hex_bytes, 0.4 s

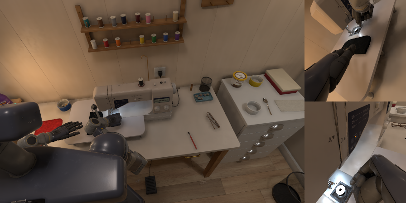R -279 917 634, -18 81 56, 95 0 32, 0, tips 21 44 80, 17 48 124, 6 44 74, -10 40 66, -22 38 60. L -528 906 475, 5 99 15, -61 16 -78, 29, tips 56 -104 74, 27 -144 97, 4 -153 101, -18 -145 98, -40 -123 85. Base. Camera 1749, -3 77 64, 100 4 0

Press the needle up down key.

80D81D7FA800800800FFF8008008008007E67FF800800800800800800800800800800800800800800800B21800800800800800800800800800800800800800800800800800800
